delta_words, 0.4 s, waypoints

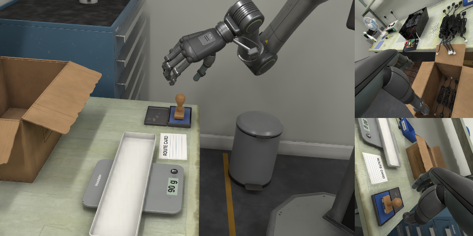R 48 446 1005, -33 89 31, -82 -11 -55, 74, tips 18 10 148, 25 102 149, 5 102 149, -15 102 145, -33 104 130. L 338 385 297, 0 100 0, 75 0 66, 114, tips 18 13 147, 25 -124 148, 5 -124 149, -15 -125 145, -33 -123 122. Camera 594, 3 50 86, 100 -6 0

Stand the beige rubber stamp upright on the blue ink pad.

R left 15 up 42 away 13 tipnear 4 ccw 8 tipright 6 open 9t500494500i500506500m500506500r500506500l500505499 L right 0 tipaway 0
